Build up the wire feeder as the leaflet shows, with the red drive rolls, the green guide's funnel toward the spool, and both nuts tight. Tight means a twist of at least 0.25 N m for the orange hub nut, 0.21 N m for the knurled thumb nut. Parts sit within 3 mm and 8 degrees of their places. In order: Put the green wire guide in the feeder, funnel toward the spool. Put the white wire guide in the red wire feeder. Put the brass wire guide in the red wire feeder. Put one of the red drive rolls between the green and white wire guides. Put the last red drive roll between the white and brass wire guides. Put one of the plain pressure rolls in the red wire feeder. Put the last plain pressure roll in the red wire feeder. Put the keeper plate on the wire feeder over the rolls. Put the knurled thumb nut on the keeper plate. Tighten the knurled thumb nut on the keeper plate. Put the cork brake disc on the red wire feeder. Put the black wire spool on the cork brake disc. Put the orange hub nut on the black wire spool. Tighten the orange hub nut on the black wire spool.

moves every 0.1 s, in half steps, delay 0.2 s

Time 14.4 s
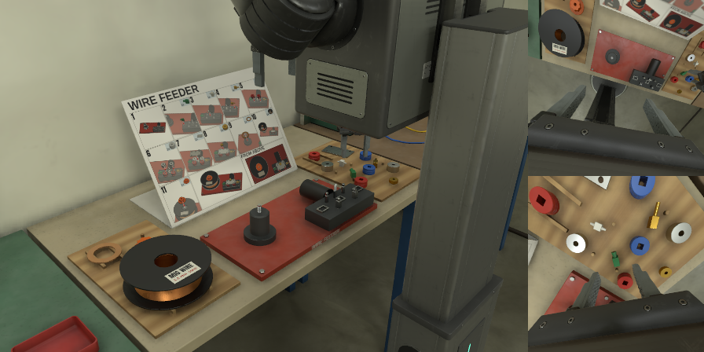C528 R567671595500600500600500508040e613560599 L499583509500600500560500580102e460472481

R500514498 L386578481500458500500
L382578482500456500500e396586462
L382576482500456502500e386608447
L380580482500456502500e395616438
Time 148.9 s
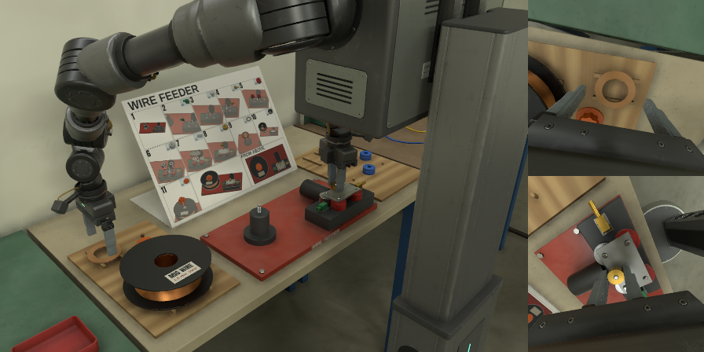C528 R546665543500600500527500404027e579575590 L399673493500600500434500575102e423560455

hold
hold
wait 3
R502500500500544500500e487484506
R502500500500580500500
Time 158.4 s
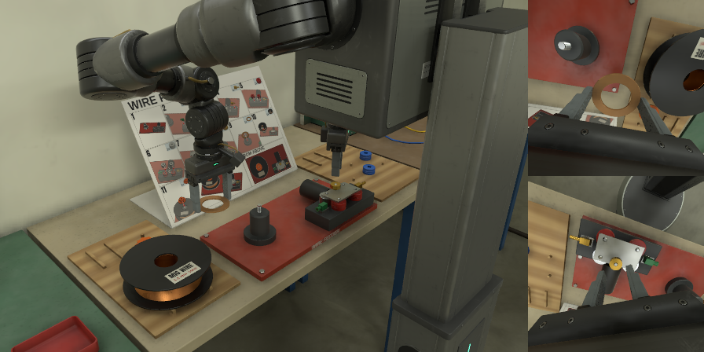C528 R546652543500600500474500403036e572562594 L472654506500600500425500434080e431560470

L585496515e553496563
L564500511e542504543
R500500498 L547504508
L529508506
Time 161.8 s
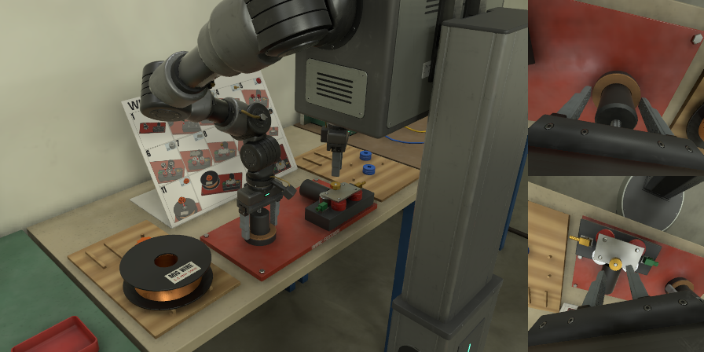C528 R546652543500600500474500403036e572562594 L494677510498600503425500434095e450576481

hold
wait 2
R496500499500496500520 L500492500
R491500495500490502500 L500480500
R484498490499478504500 L500462498
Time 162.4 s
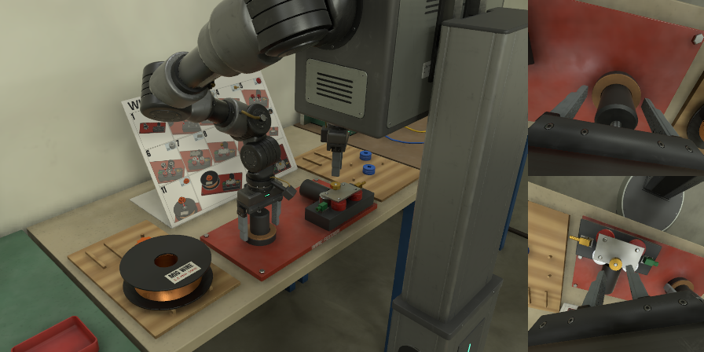C528 R546652543500600500474500403036e571562594 L494677510498600503425500434095e450576481

R480498485497468505500 L500446498e483464510
R471498480495456507500 L497428496500498500500e478452513
R464500477495444509500 L493418495500496500460e473446510
R455500470496432513500 L484424488502492498500e463450495
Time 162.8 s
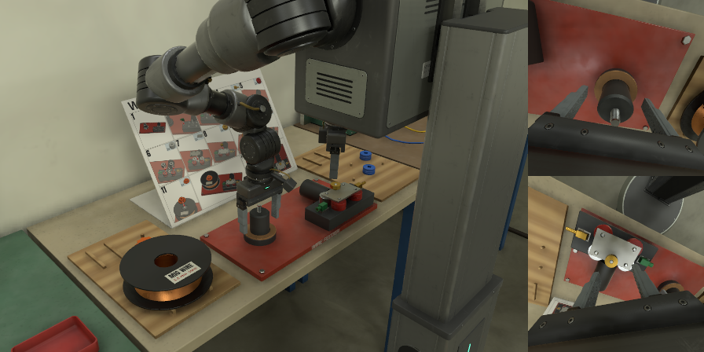C528 R543652540498600498492498400056e569562593 L494668510498600503425500434095e447569483

R447500465496424515500 L475438479503486495500
R442500462496418517500 L463458467505476491500
R440500462499414520500e479502491 L452476458507470489500
R440498462499414522500 L438490448506462487500
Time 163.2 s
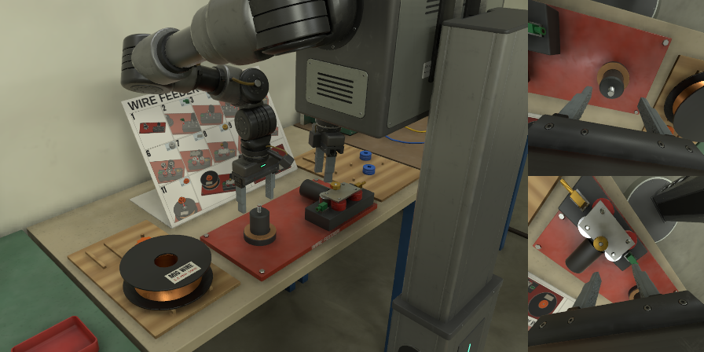C528 R533652534491599492541496409056e565564591 L491654507500600505431503428067e438561479

R438498462501416524500 L429498437508454483500
R440498460502418526500 L420500430507448479500
R440498460504420528500 L413500427509446477500
R440496460506418529500e476502487 L408502422506442473500
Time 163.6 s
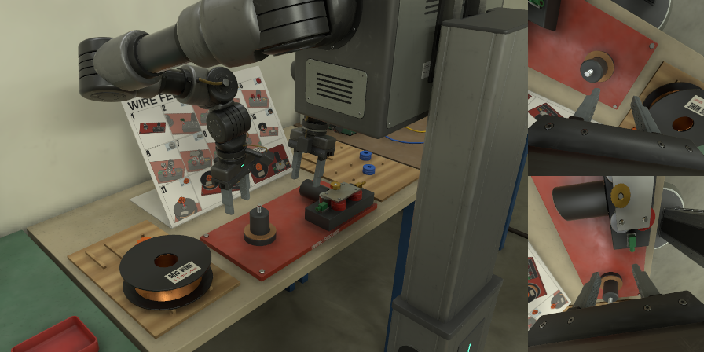C528 R519652525482597483589508454056e561564588 L476652494509599512460515410055e422561452

R442496460508420531500e474500485 L408504420504442471500
R440498460509420533500e474500485 L406506420504442471500
R440498460511420535500e473502483 L410508422502444471500
R442498462513416539500e473500483 L410512422500446468500
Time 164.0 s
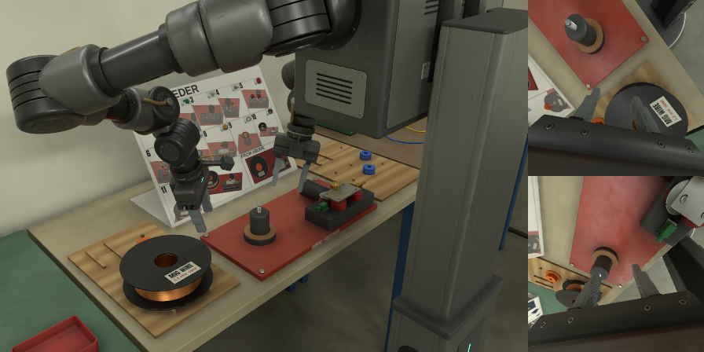C528 R508651518475594476596526503056e555565585 L459652480520596521498522402055e416558414

R444498459516416542500e473500481 L411514425500448468500
R440498462520414546500 L411514425498450468500
R440496460525412547500 L413512427496454468500
R440494462527412549500 L422510434496460470500
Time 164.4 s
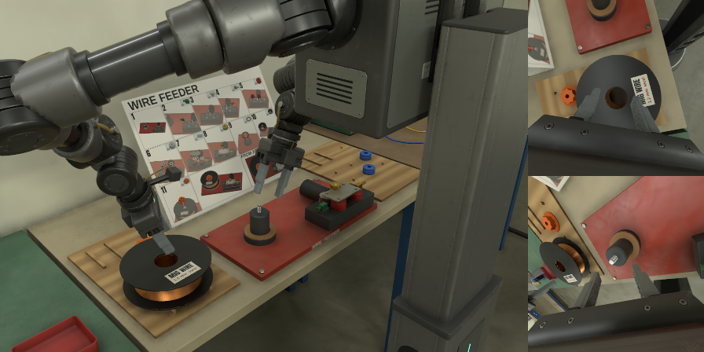C528 R495651508466588467561548563056e549565581 L439655462532589532543516411055e419553392

R440496464527414551500 L434508445496468474500
R440498464527418551500e460488471 L449506455497476480500
R442498464529424550500 L463504465496482486500
R444502463527432549500 L475502477497488490500
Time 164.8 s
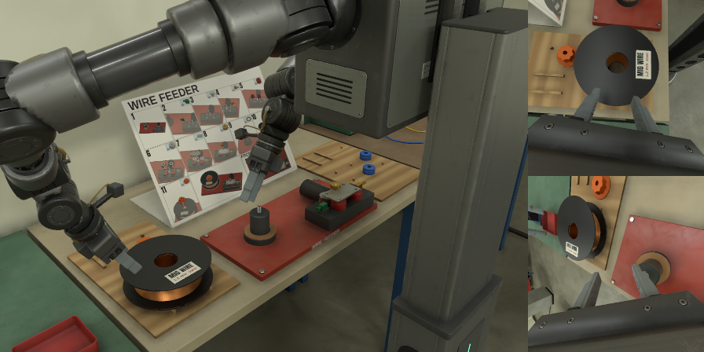C528 R482651500459581459495543590056e541563575 L424657449539583539565504424055e421552385

R446506463524440545500 L486502486499494494500
R453508468522450539500e480520469 L495502495
R458510473519460534500e488526471
R467512478514470526500
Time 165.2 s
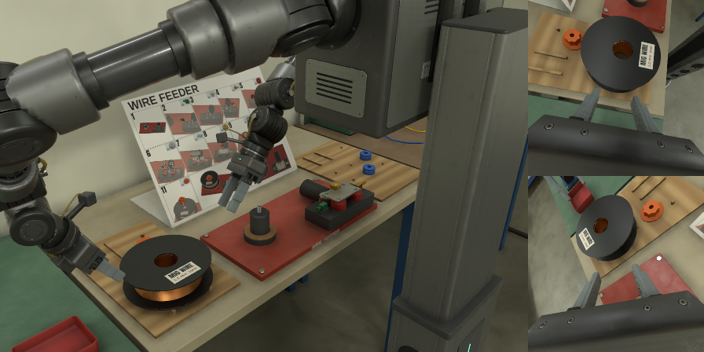C528 R472651493453576454450520584056e534563568 L421657446541582540570500428055e421552385

R475510481509478519500 L500498500
R483508490506486513500
R489504493503492508500e503516494
R495502497503498504500e506512499
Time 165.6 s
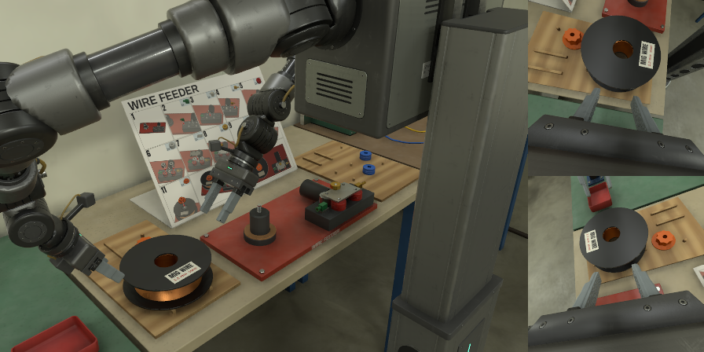C528 R465653489450571451432503573056e532567563 L421657446541582540569500428055e421552385

hold
hold
hold
hold
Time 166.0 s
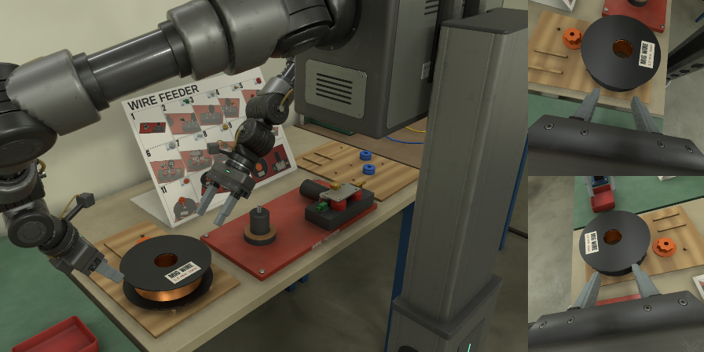C528 R464654488449571451430500572056e532568563 L421657446541582540569500428055e421552385

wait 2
R500510502 L502510502
R500522500 L505522503
R498538498e510536484 L505532505e497516521
R496548499e515548478 L505536505
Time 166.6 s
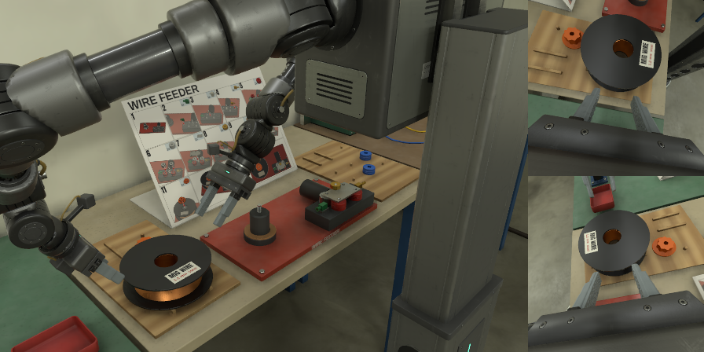C528 R464657488449571451430500572056e533570562 L421660446541582540569500428055e421554386

R495556497e514550472 L505536507500498500500
R495554495 L509536507
R492544489 L511536509
R488534487e502530467 L514532510
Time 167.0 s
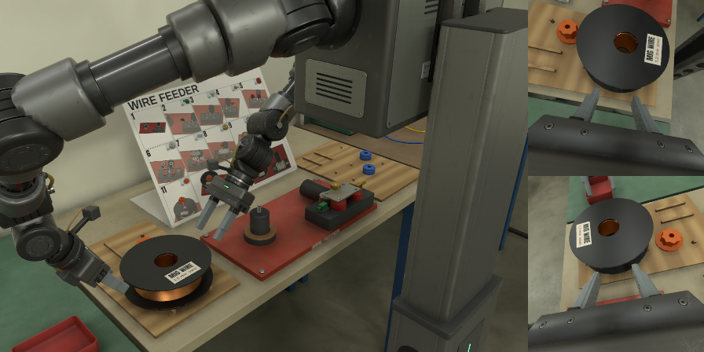C528 R463667488449571451430500572056e535579556 L422667447541582540570500429055e421558390

R486524486e502528469 L516526514
R486518486e500522472 L516516516
R488508487e497512478 L514506514
R490502489 L512500511
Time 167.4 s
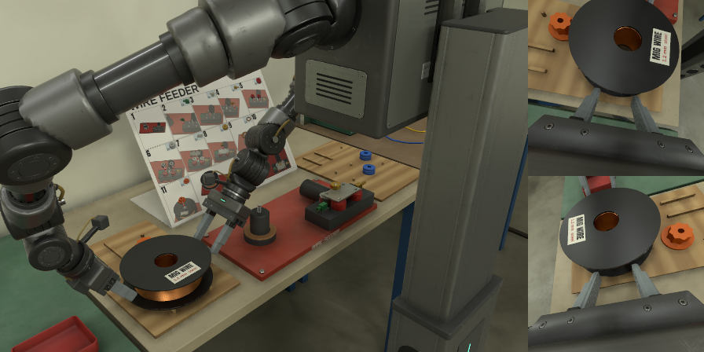C528 R460672485449571451430500572056e535585550 L425672450541582540570500429055e421562393

R491498491 L509500509
R493500493 L507500507
hold
hold
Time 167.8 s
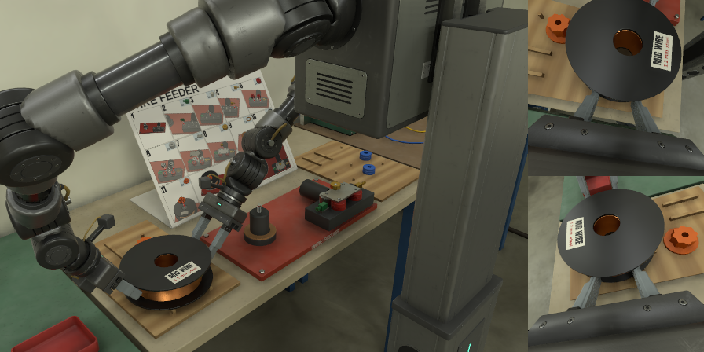C528 R459673483450571451430500572056e534585547 L426673451541582540570500429056e421563393

hold
R500490500 L507492507
R500484500 L507484507
R502468500 L507470509
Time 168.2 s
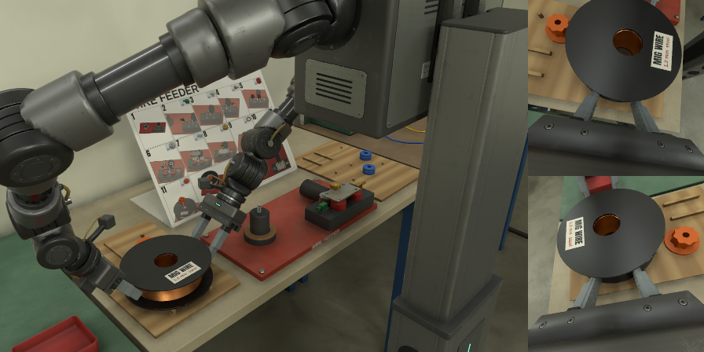C528 R459673483450571451430500572056e534585547 L427673451541582540570500429056e421563393

R504448501 L510452511
R510430503 L521436519502502500500
R521422507 L532424526
R530416516 L541418535
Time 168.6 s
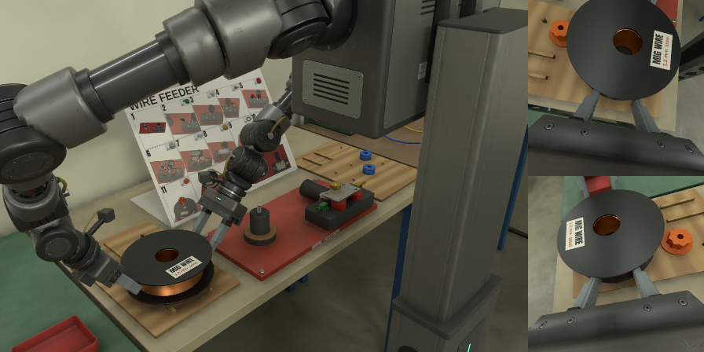C528 R461665485450572452431500572056e534581553 L428665453540583539570499429056e421558390

R536416525 L548418542
R545424534 L559426550
R554430539 L568434557
R563442544 L577444562
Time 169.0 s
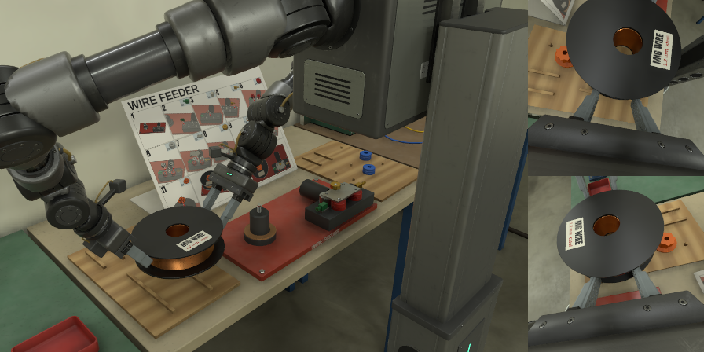C528 R468653491450572452431500572056e539572567 L435653459540583539570499429056e420552387

R565456546 L579454564e491500523
R569470549 L582466565e489510540
R567478549 L582476565
R569486549 L580484566
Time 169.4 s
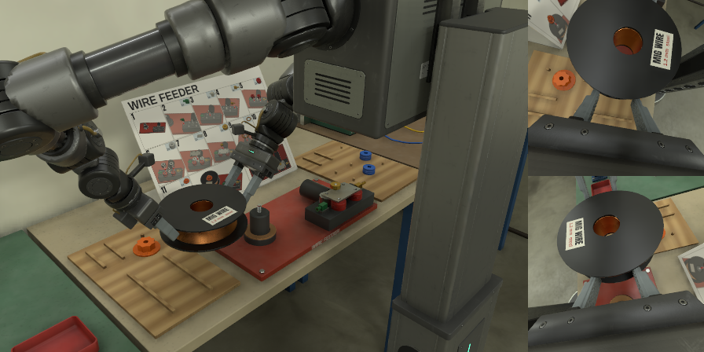C528 R482646502450572452431500572056e551567581 L449646470540583538570499429056e419553391

R569488549e571482547 L580486566
R567486547 L579484564
R561484546 L577484562
R552486541 L570486557
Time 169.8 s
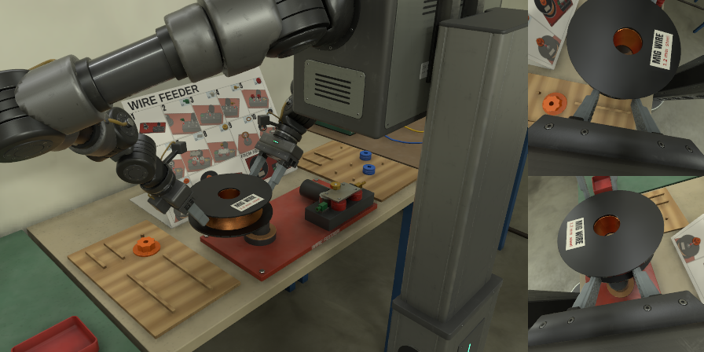C528 R498646516450572452431500572056e565564591 L465646483540583539570499429056e418559402

R545490534 L562488552e502520558
R534492526 L550492544
R524492515 L541492533
R515492506 L532490524
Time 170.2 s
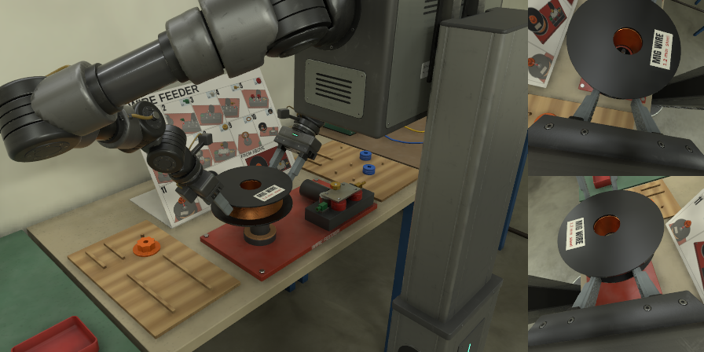C528 R508647524450572452430500572056e578561596 L475647492540583538570499429056e418564414

R506490499 L523488517
R499488496
L512486511
hold
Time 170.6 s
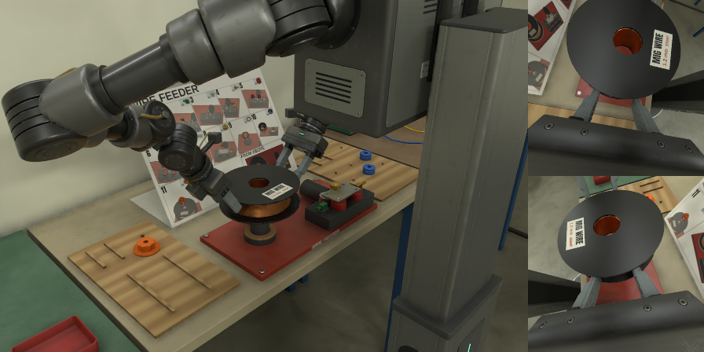C528 R510647526450572452430500572056e582561597 L477647493540583538570499429056e419566417

hold
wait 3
R492488489 L509490507
R490492489 L507494507
R490500489 L507502505
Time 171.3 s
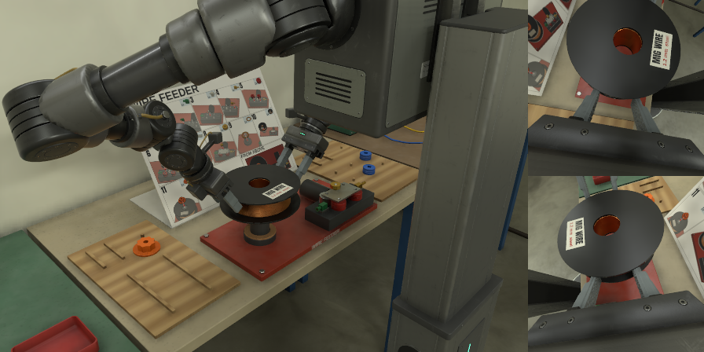C528 R510648526450572452431500572056e582561597 L477648493540583538570499429056e419566417

R490508489 L507508505
R490516489 L507518505
R492522489 L509522505
R494524489 L511526507
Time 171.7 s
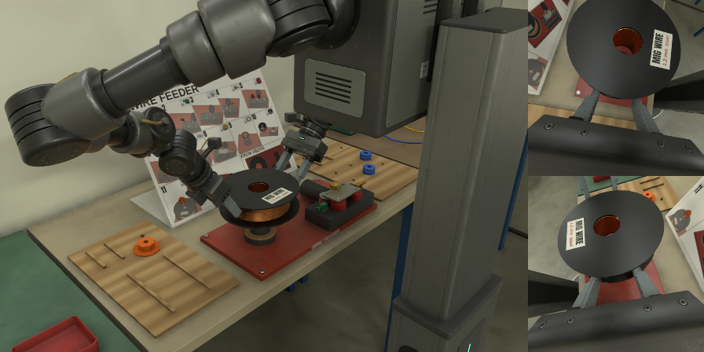C528 R510653526450572452430500572056e581564595 L476653493540583538570499429056e420569417

R493524491 L511526509
R493526491 L509526509
R493524491 L507524509
R493524491 L507524509
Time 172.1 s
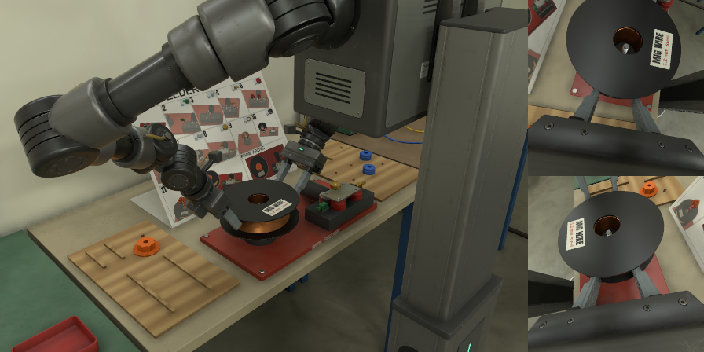C528 R510660526450572452430500572056e580570593 L476660493540583538570499429056e422573417

R493522491e506532485 L507524509
R491518491e506528487 L507518509
R492512489 L507512509
R490506489 L505510505
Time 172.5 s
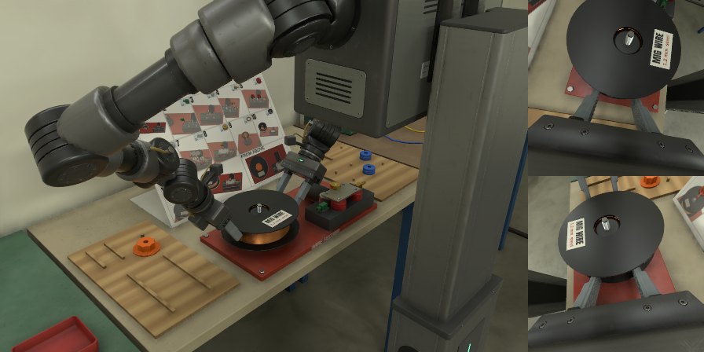C528 R510667526450572452431500572056e581576590 L477667493540583539570499428055e424577418

R490506489 L505512503e503504508
hold
hold
hold
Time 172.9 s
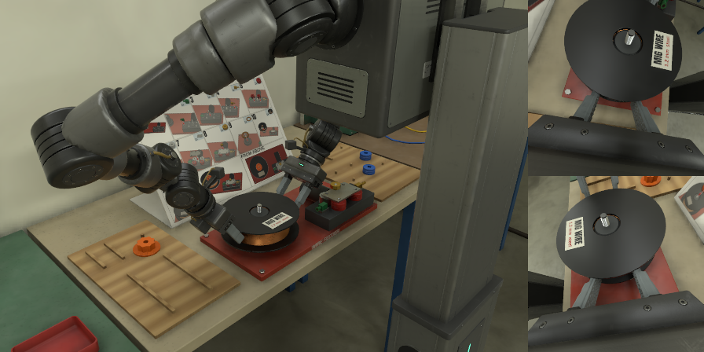C528 R510669525449571451430500572056e581577589 L477669494541582540570500428055e425578419

hold
hold
hold
hold
hold
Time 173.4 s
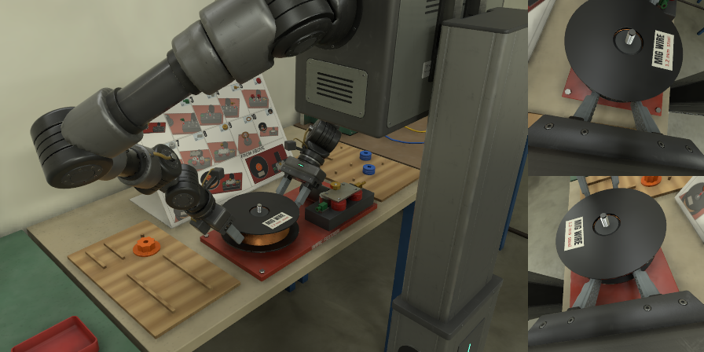C528 R510669525449571451430500572056e581577589 L477669494541582540570500428055e425578419

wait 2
R502496500 L493498493
R507496505 L488498487
R514494514 L483496482
R521494521 L481496480
R523494523 L479494481
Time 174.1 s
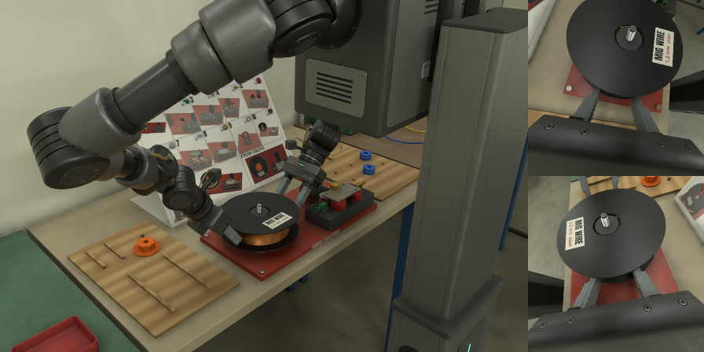C528 R511668527449571451430500572056e583577590 L475668491541582540570500428055e424577417

R521492517 L481492482
R514494510 L488492489
hold
hold
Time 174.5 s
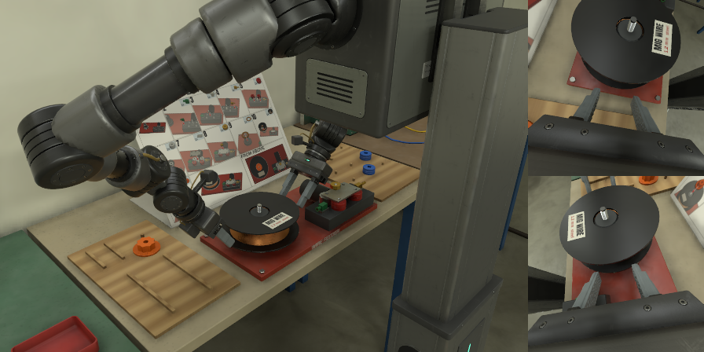C528 R515667530449571451430500572056e587574592 L472667488541582540570500428055e423575413

L500500500
hold
hold
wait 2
L500500500
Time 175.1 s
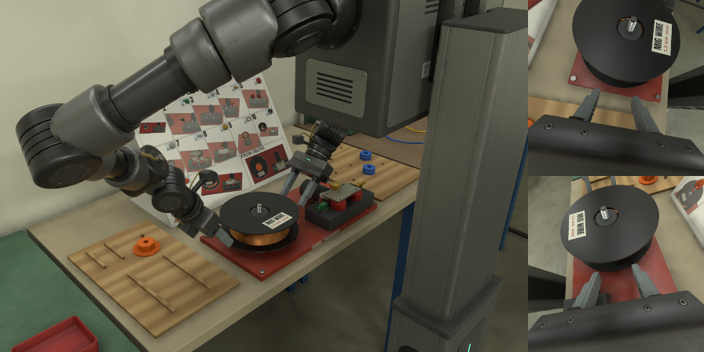C528 R515667530449571451430500572056e587574592 L472667488541582540570500428055e423574413

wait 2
R500492500 L500490500
R500480500 L500476500500500500510
R505462505 L494458501498500502500
R512446511502500498500 L488450502
R523436521505500495500 L475458506495502507500
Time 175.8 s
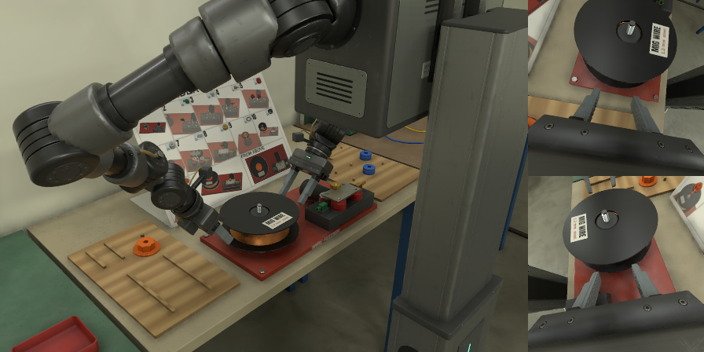C528 R515662530449571451431500572056e588572593 L471661489541582540570500428065e422572412

R534434530507500493500 L459474512492504513500
R546444542509498491500 L440490518487508520500
R556458553510498486500 L420502521481510525500e484468563
R567478561512500484500e555454517 L400506524478512529500e487464579
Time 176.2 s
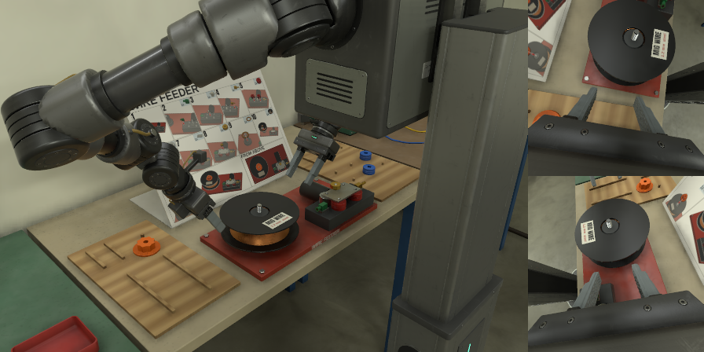C528 R523649537453576455430499572056e594560599 L461657491533589532567502426065e419566416

R572492569514500484500e560462510 L385506528474514534500e490462590
R570502567514500484500 L383508528472514534500
R563504560514500486500 L391512529474514532500
R549502548511500488500 L411528524478512527500
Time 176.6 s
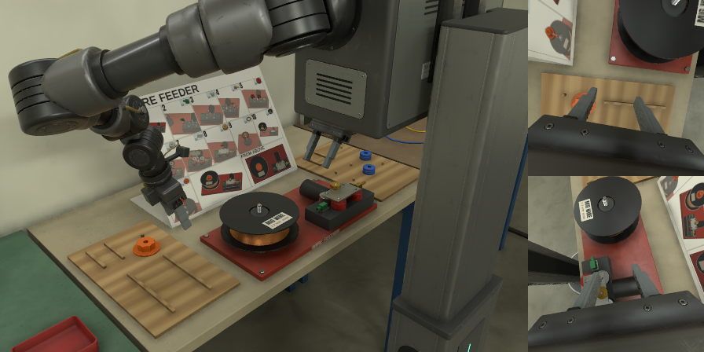C528 R537648551462585463431500572056e606551602 L438658496514598513559502419065e417559433

R538500539509500491500 L430546520483510523500
R526500527505498493500e522498497 L449562513486508516500
R516500516503500495500e520502497 L465568509491506509500
R507500507502500498500e510502499 L482556504
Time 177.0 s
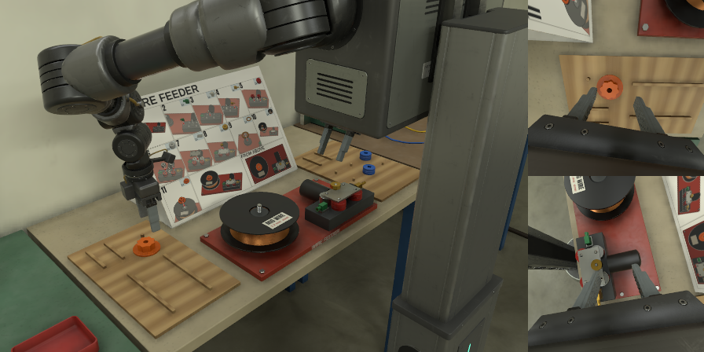C528 R544648558467589468430500572056e612548602 L425668500502600501553500415065e421561449

Re502502500 L494538501499500504500
R500500500 L498518500
hold
hold
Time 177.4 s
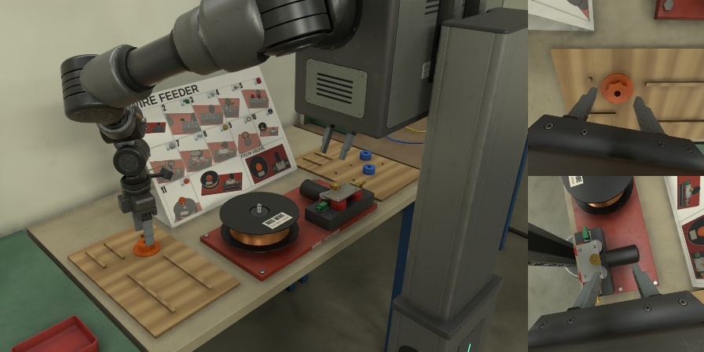C528 R545648559467589468430500572056e613548602 L423675500500600500553500415065e425566453

L502500500
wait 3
L502504498
L506512497
L504520497
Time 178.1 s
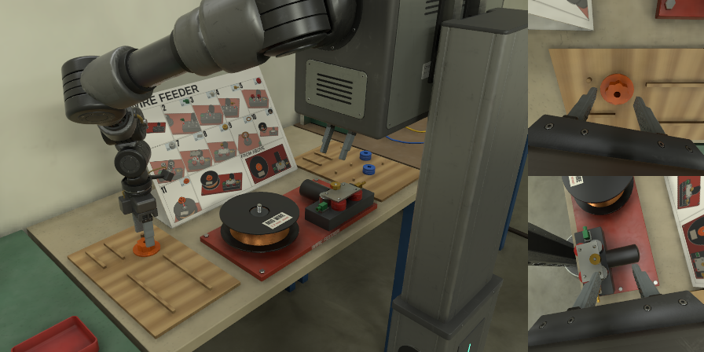C528 R545648559467589468430500572056e613548602 L423675500500600500553500415065e425566453

L502524500
L500522500
L500516498
L500508500
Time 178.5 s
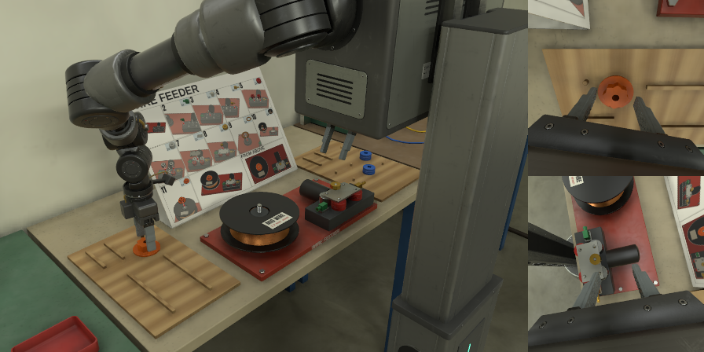C528 R545648559467589468430500572056e613548602 L424680500500600500553500415065e427569454

L500502500
hold
L500500500500500500460
L500500500500500500460
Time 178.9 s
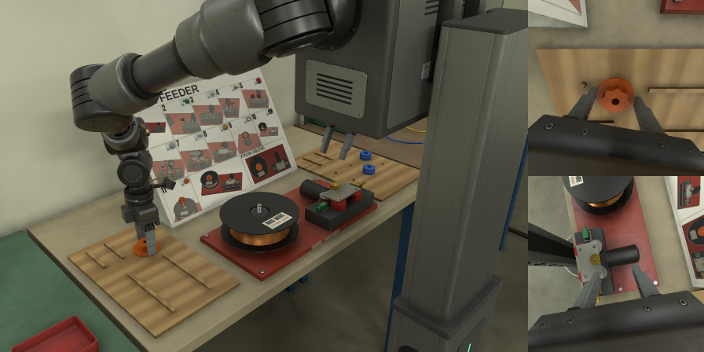C528 R545648559467589468430500572056e613548602 L424681500500600500553500415065e427570454

L500500500500500500460
L500500500500500500460
L500500500500500500460
L500500500500500500490
